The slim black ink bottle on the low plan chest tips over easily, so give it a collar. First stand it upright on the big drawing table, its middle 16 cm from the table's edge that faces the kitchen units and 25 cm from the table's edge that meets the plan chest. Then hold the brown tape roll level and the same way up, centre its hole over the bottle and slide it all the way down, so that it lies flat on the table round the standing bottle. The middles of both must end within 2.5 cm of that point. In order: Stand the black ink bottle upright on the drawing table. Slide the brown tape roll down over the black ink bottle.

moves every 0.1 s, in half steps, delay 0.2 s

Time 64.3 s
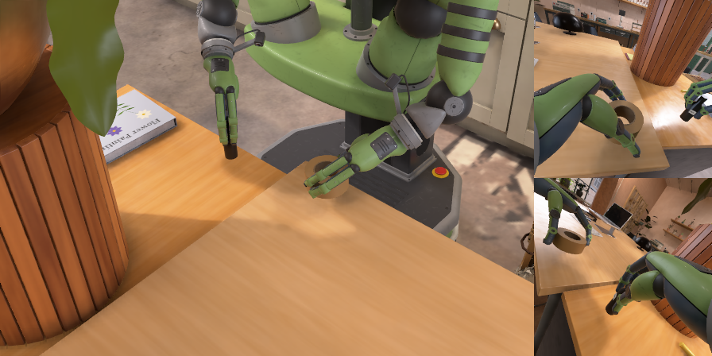C540 R472717539501592461501461408023t515524647i523561644m506562644e494604641 L517718509437570534556510583086t515509646i523409644m506408644e590605559

R588494389e553542449 L544472367
R588494387498500500500e550546446 L544470365
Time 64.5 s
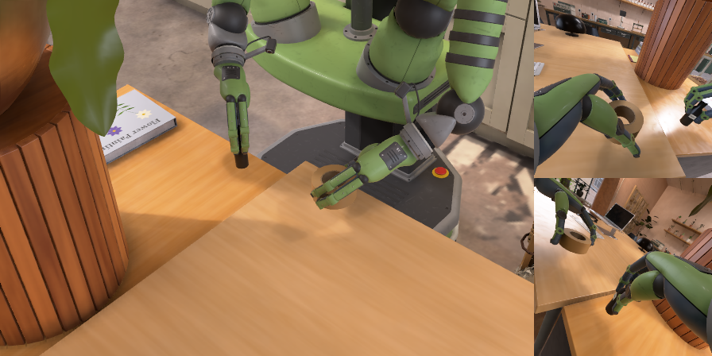C540 R479717531500592461501461408023t515524647i523561644m506562644e498606637 L520716500437570534556510582086t515509646i523409644m506408644e589607556

R588492387e546550446 L544470367
R590492385e540554445 L544472365
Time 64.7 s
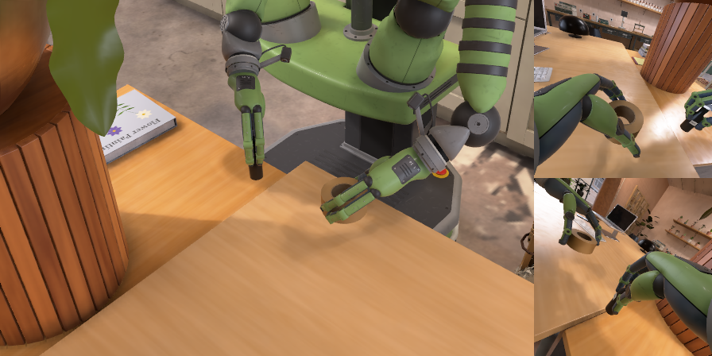C540 R486717522500592462501462408023t515524647i523561644m506562644e502609633 L524714488438570534556510582086t515509646i523409644m506408644e588609552

R590492387e534558444 L544472367
R590492387e528562441 L543472364
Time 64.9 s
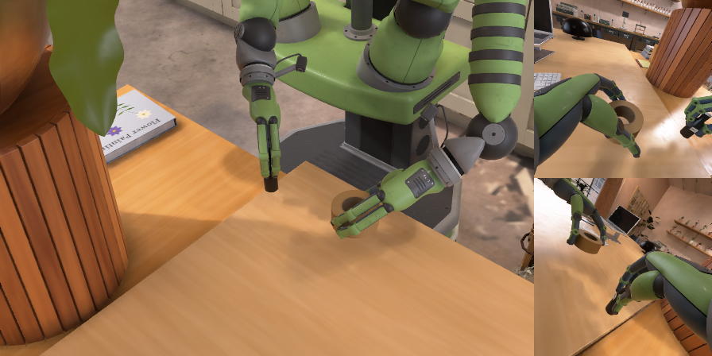C540 R493716512501592461501461408023t515524647i523561644m506562644e506613629 L528712477438570534556510582086t515509646i523409644m506408644e587612547

R588492387e520566440 L544470365
R586492386e515572437 L544470367
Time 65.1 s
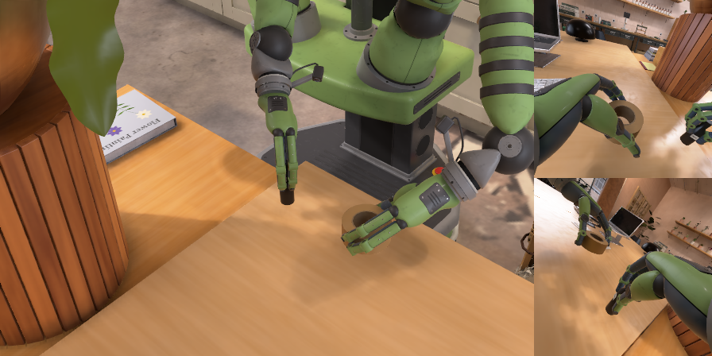C540 R500716502501592461501461408023t515524647i523561644m506562644e508617624 L531710466438570534556510582086t515509646i523409644m506408644e585616542

R586494386e507580432 L542472370
R586496388498498500500 L538474380
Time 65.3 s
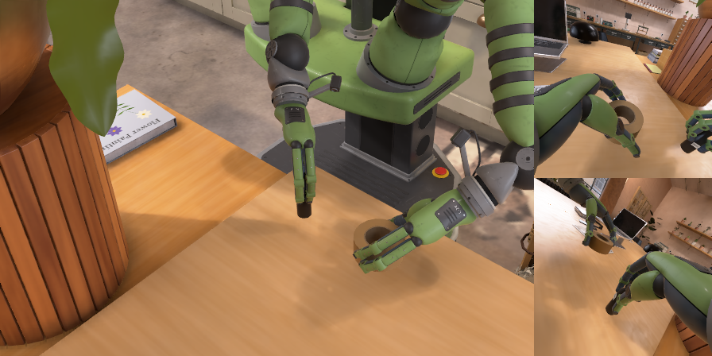C540 R507716493500592461501461408023t515524647i523561644m506562644e510622620 L535708454438570534556510582086t515509646i523409644m506408644e584621537

R576504401 L531478403
R561516421 L524482431
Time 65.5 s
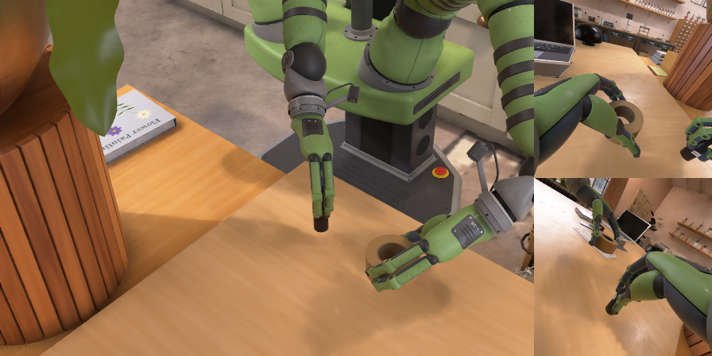C540 R514715483500592461501461408023t515524647i523561644m506562644e511628615 L538706444438570534556510582086t515509646i523409644m506408644e583628531

R539528451 L515488462
R519536476
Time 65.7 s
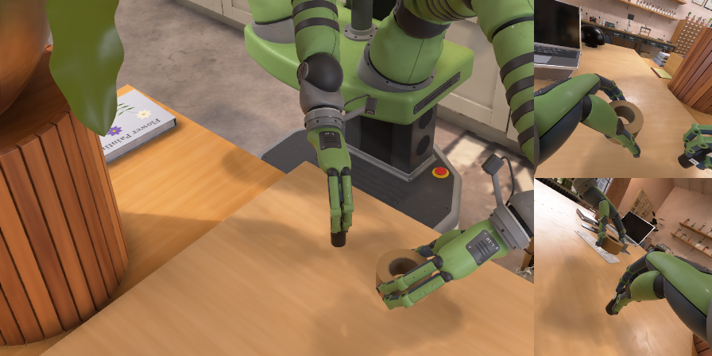C540 R521716475501592462502462408023t515524647i523561644m506562644e511636609 L541705435438571534556510582086t515509646i523409644m506408644e583635525

R507536495
R502528502
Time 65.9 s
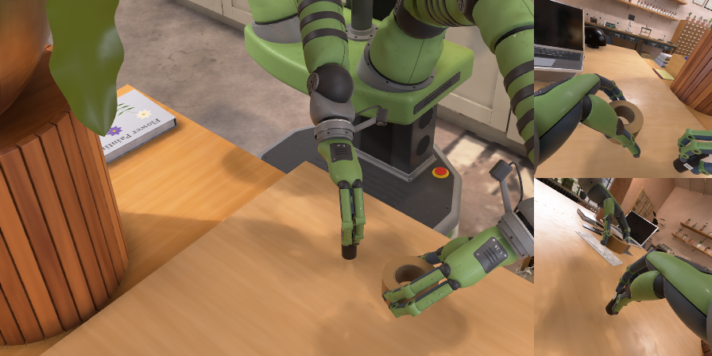C540 R524719470501592462502462408023t515524647i523561644m506562644e511642605 L542704432438571534556510582086t515509646i523409644m506408644e583639522

R499518504 L500496502
Lt501489502
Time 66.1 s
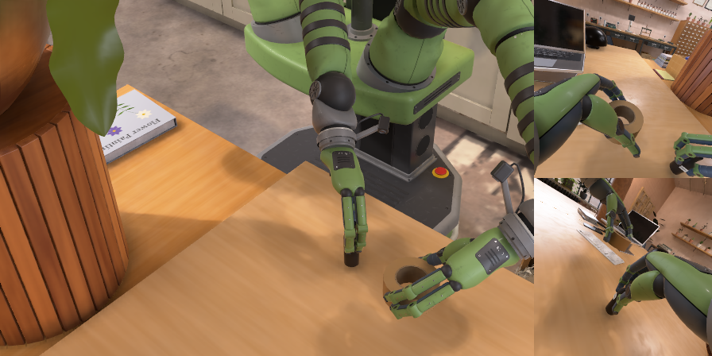C540 R525722470501592461502461408023t515524647i523561644m506562644e512645604 L542704431438570534556510582086t515509646i523409644m506408644e583640522

hold
hold
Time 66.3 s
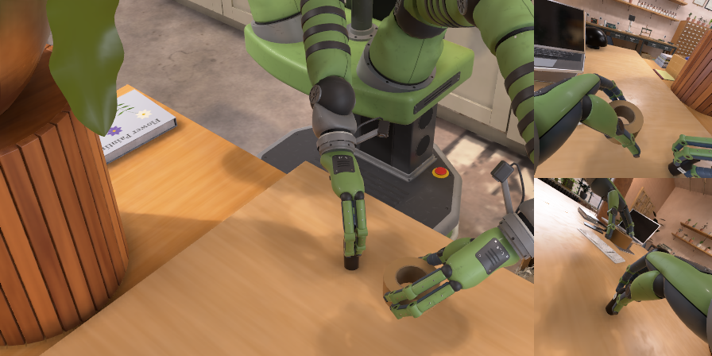C540 R525723470501592461502461408023t515524647i523561644m506562644e513646604 L542704431437570534556510583086t515509646i523409644m506408644e583640522

hold
Rt501507500i499495498m500496498
Rt500499500i500499500m500499500
Ri500501500m500501500
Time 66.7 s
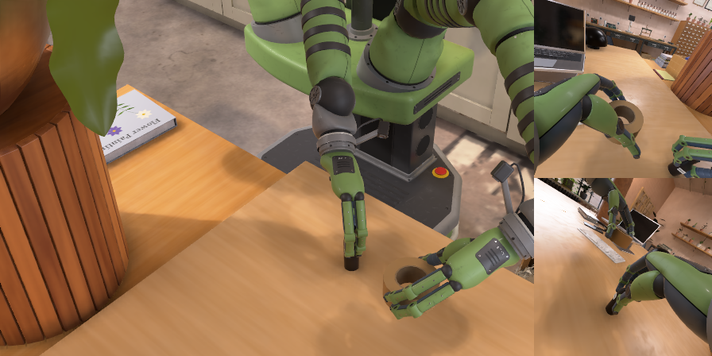C540 R525724470501592461502461408023t515524647i523561644m506562644e513646603 L542704431437570533556510583087t515511645i523409644m506408644e583640522

Rt500499500i500502500m500502500
Rt500499500i500502500m500502500
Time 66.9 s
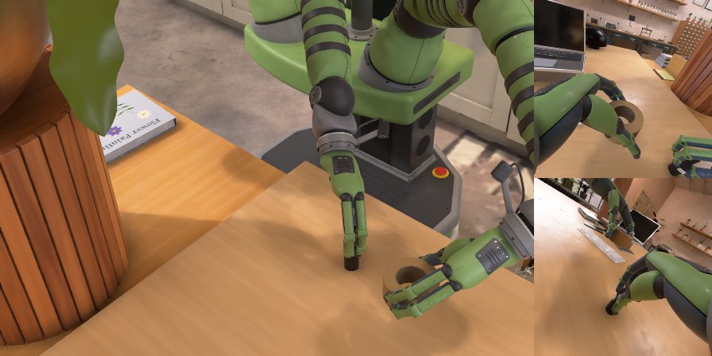C540 R524724470501592461502461408024t515523647i523561644m506563644e513646603 L542704431437570533556510583087t515511645i523409644m506408644e583640522

Rt500497500i500502500m500503500
Rt500490499i500508499m500507499
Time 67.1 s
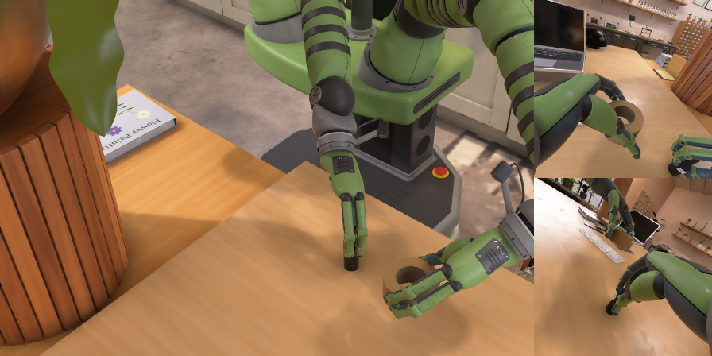C540 R524724470501592461502461408027t515521647i523563644m506565645e513646603 L542704431437570533556510583087t515511645i523409644m506408644e583640522

Rt500485499i500513499m500512499
Rt500486499i500512500m500511500
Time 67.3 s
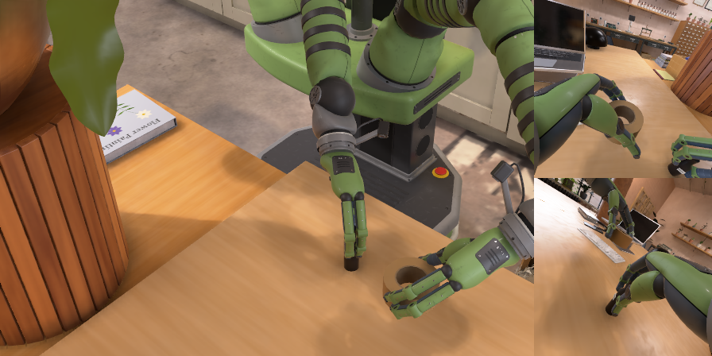C540 R524724470501592461502461408031t515519647i523565644m506566645e513646604 L542704431437570533556510583087t515511645i523409644m506408644e583640522

Rm500506500
Rt500496499
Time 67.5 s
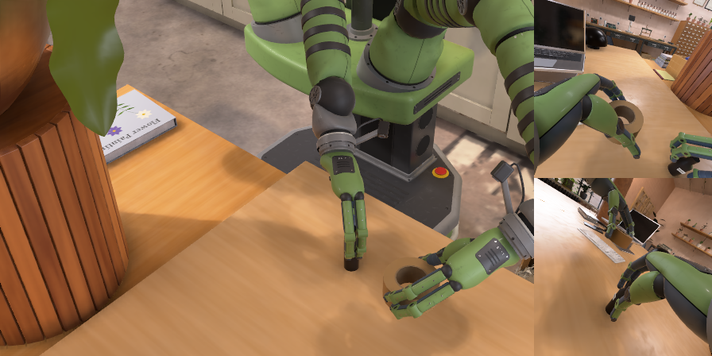C540 R524724470501592461502461408050t515509646i523574643m506575644e513646604 L542704431437570533556510583087t515511645i523409644m506408644e583640522

hold
R496492501
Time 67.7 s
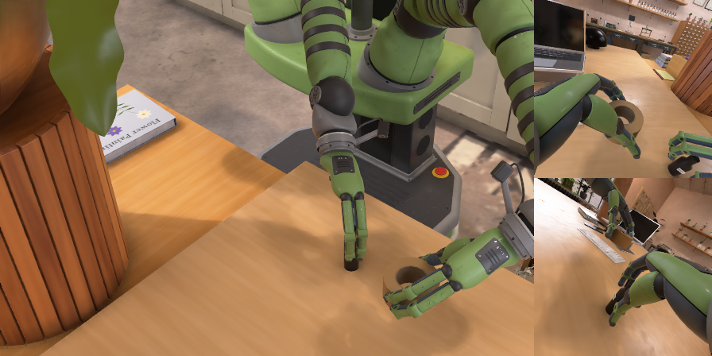C540 R524724470501592461502461408060t515503645i523578644m506578644e513646604 L542704431437570533556510583087t515511645i523409644m506408644e583640522

R486482502
R469464502
R451446505
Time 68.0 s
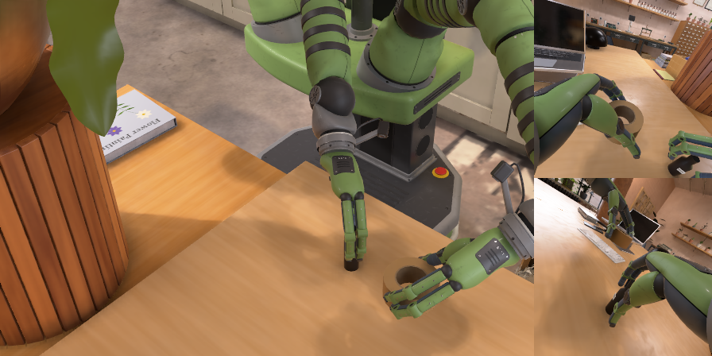C540 R524723470501592461502461408060t515503645i523578644m506578644e513646604 L542704431437570533556510583087t515511645i523409644m506408644e583640522

R431436515t500495499i500506500m500505500 L494496511
R413440533t501489498i500511500m500511500 L488496527
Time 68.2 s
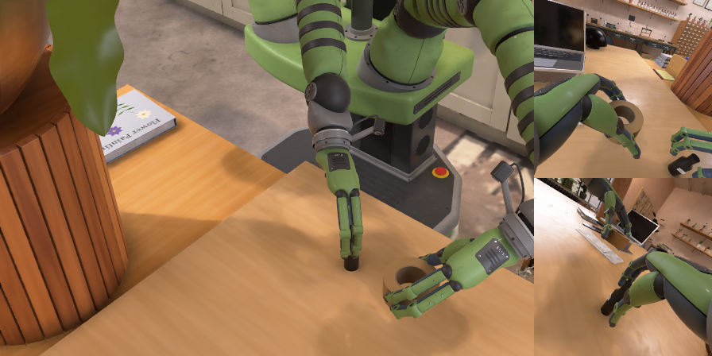C540 R522721470501592461502461408060t515503645i523578644m506578644e512645604 L542704431437570533556510583087t515511645i523409644m506408644e583640522

R402452553t500485498i500515500m500515500 L477496553
R398466569t500485500i500516500m500517500 L463494582
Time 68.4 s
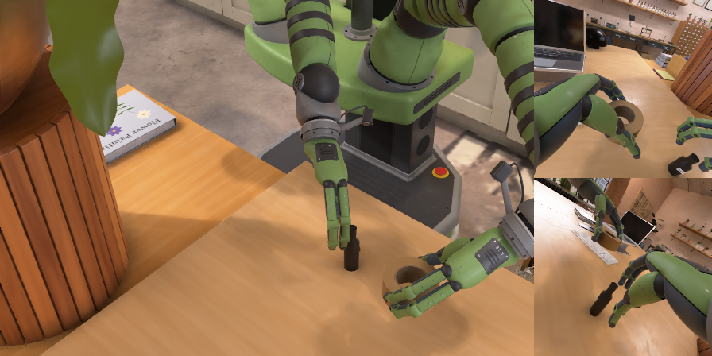C540 R516715471501592461502461408066t515501645i523582644m506581644e507641605 L542704432437570534556510583087t515511645i523409644m506408644e583640522

R397474579t500487500i500514500m500514500 L451496610
R396480583t500490499 L442496627
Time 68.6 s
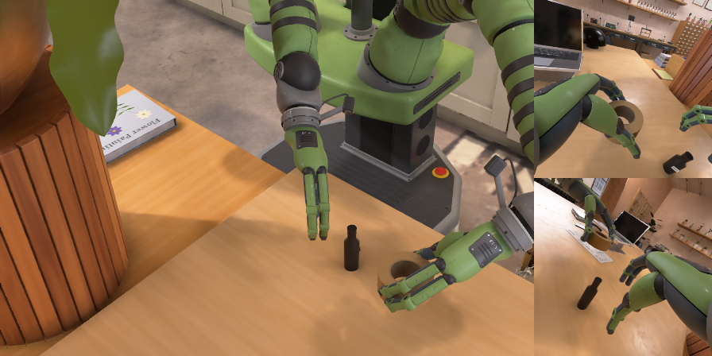C540 R508712475501592460502460408087t515491644i523592644m506592644e501635607 L540704436437570533555510583087t515511645i523409644m506408644e583636524

R400482581t500493498 L440496633
R407484576 L442496631
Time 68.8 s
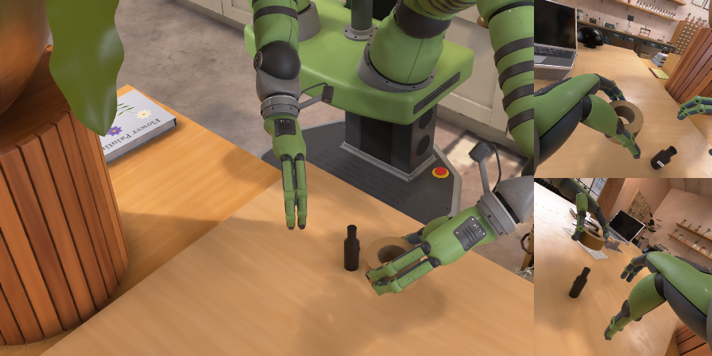C540 R499710481501592460502460408104t515483645i523602644m506602644e496628611 L536704445437570533555510583087t515511645i523409644m506408644e583629529

R423486564 L448496616500502502500
R439488550 L459496591
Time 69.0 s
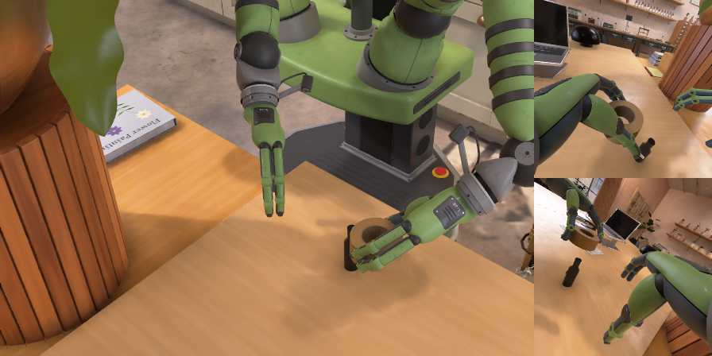C540 R491709488501592460502460408109t515479643i523603644m506603644e490623616 L531704456437570533555510583087t515511645i523409644m506408644e584622536

R459492533 L474498561
L486496532500500500500
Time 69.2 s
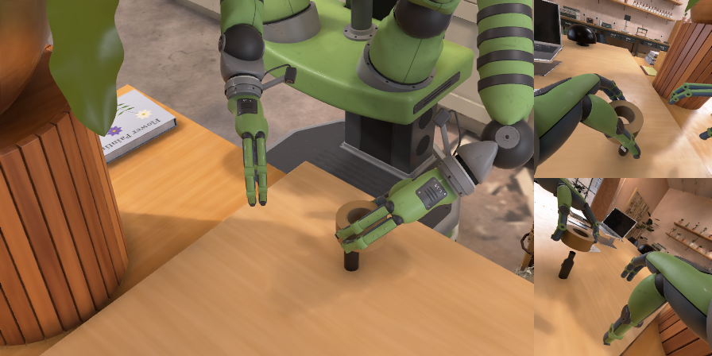C540 R486708492501592460502460408110t515478643i523603644m506603644e485619620 L527703463437570533555511583087t515511645i523409644m506408644e585616542

R493498509
R499498504
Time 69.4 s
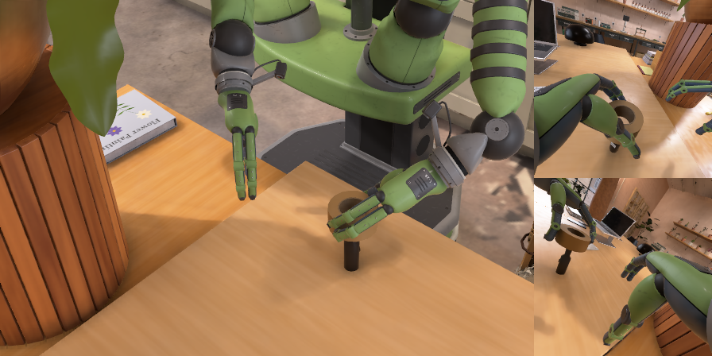C540 R481707495501592460502460408110t515478643i523603644m506603644e482617622 L524704470437570533555511582087t515511645i523409644m506408644e585613546

R499498504500502500500
hold
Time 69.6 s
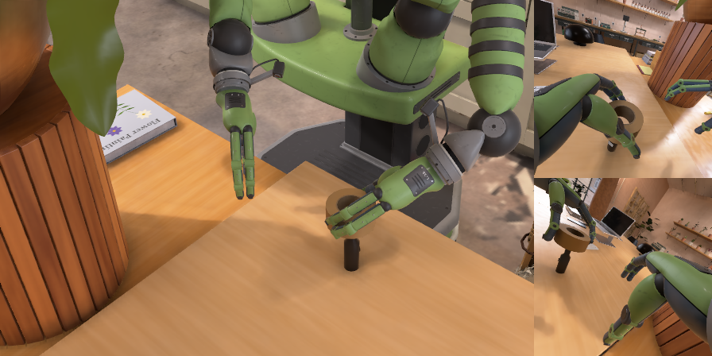C540 R481707496501592461502461408110t515478643i523603644m506603644e481617623 L524703471437570533555511583087t515511645i523409644m506408644e586612547

hold
hold
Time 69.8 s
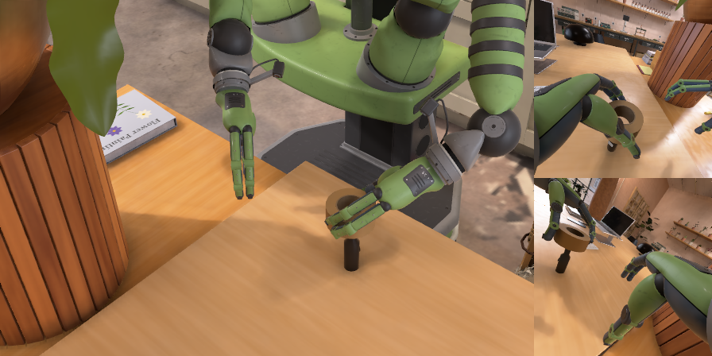C540 R481707496501592461502461408110t515478643i523603644m506603644e481617623 L524703471437570533555511583087t515511645i523409644m506408644e586612547

L502510500
L504524501
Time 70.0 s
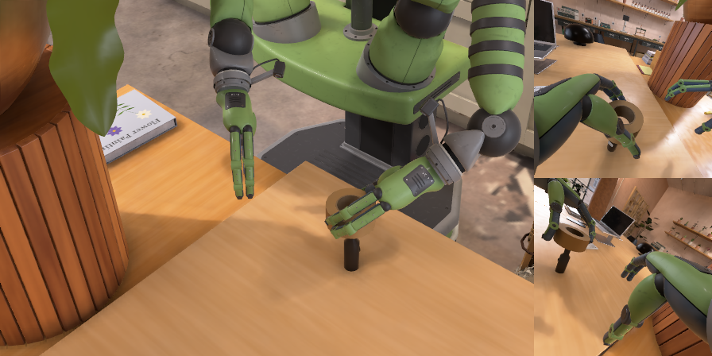C540 R481707496501592461501461408110t515478643i523603644m506603644e481617623 L524703471437570533555511582087t515511645i523409644m506408644e586612547

L504542501
L504554503
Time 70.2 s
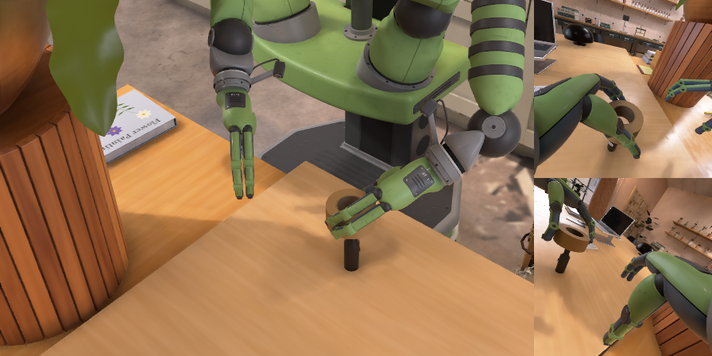C540 R481707496501592461501461408110t515478643i523603644m506603644e482617623 L524704470437570533555511582087t515511645i523409644m506408644e586612547

L502562502
L502568502
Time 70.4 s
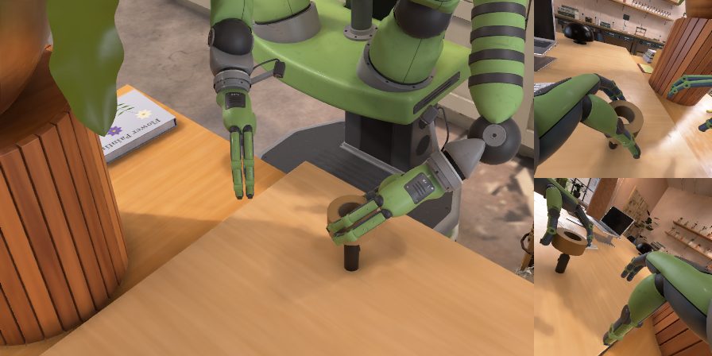C540 R481707496501592461501461408110t515478643i523603644m506603644e482617623 L524708470437570533555511582087t515511645i523409644m506408644e585614545

L500570502
L500570502
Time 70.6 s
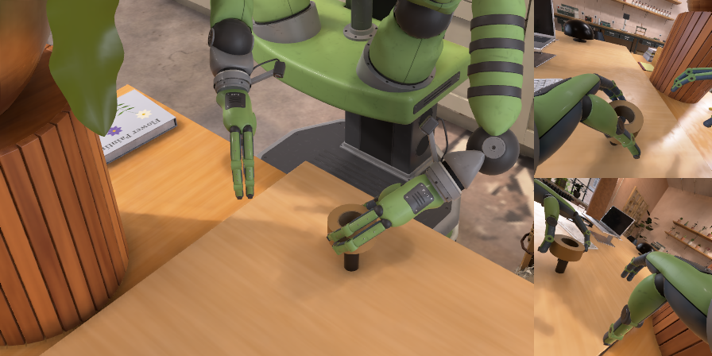C540 R481707496501592461501461408110t515478643i523603644m506603644e482617623 L524713470437570533556511582087t515511645i523409644m506408644e585616542

L500562502e486534466
L502550502
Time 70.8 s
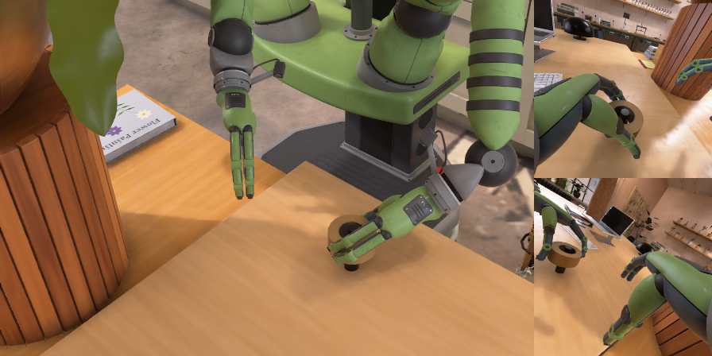C540 R481707496501592461501461408110t515478643i523603644m506603644e482617623 L524719470437570533556511582087t515511645i523409644m506408644e584618539

L499536504
L500524502
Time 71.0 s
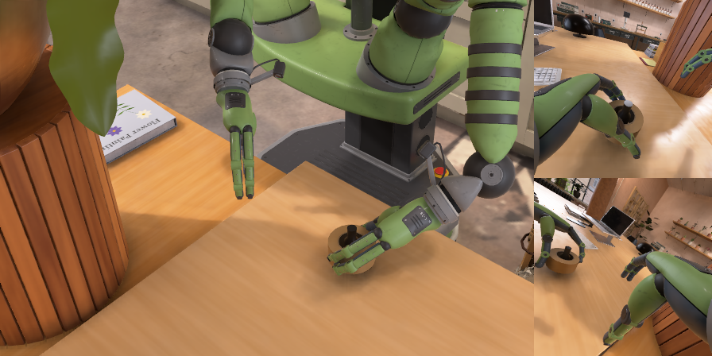C540 R481707496501592461501461408110t515478643i523603644m506603644e482617623 L525725470437570533555511583087t515511645i523409644m506408644e584621536

L500514502
L500506502
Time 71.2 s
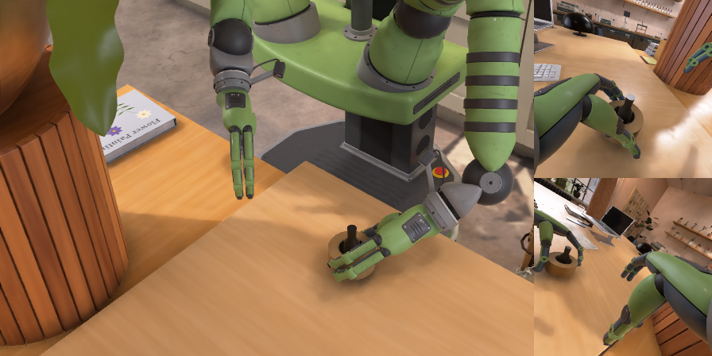C540 R481707496501592461501461408110t515478643i523603644m506603644e482617623 L525728470437570533555511583087t515511645i523409644m506408644e583623535

hold
hold
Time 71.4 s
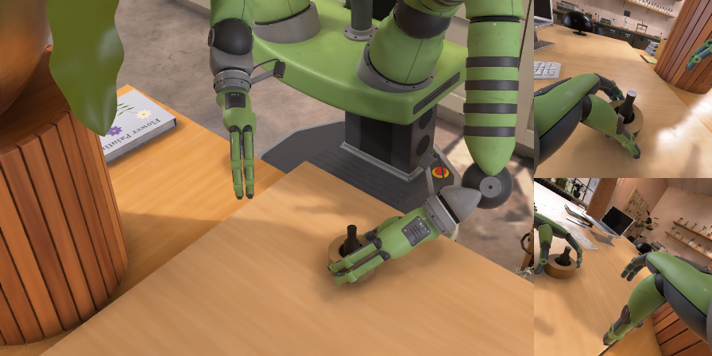C540 R481707496501592461501461408110t515478643i523603644m506603644e482617623 L525729470437570533555511582087t515511645i523409644m506408644e583624534

Lt500491503i499508500m500505500
Lt500497501i500503500m500502500
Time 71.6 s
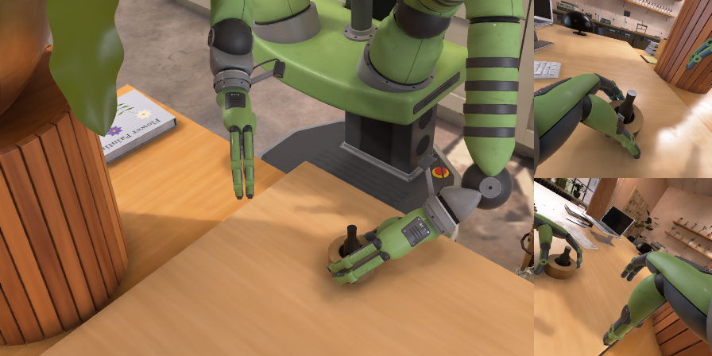C540 R481707496501592461501461408110t515478643i523603644m506603644e482617623 L525730470437570533555511582087t515511645i523409644m506408644e582624533

Lt500501501i500499500m500499500
Lt500502499i500499500m500499500
Lt501497500i500498500m500498500
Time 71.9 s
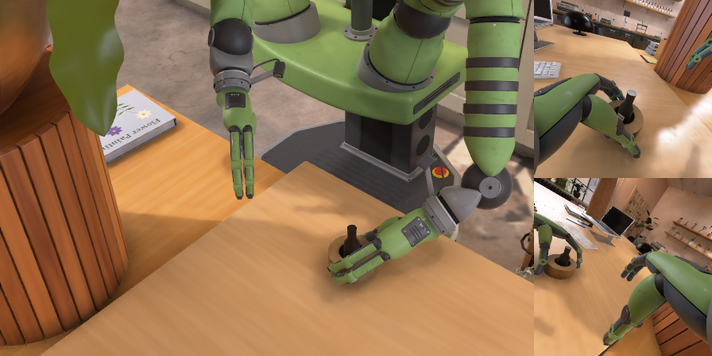C540 R481707496501592461501461408110t515478643i523603644m506603644e481617623 L525730470437570533555511582088t515511645i523409644m506408644e583624533

Lt500502498i500497500m500497500
Lt500508498i500493500m500493500
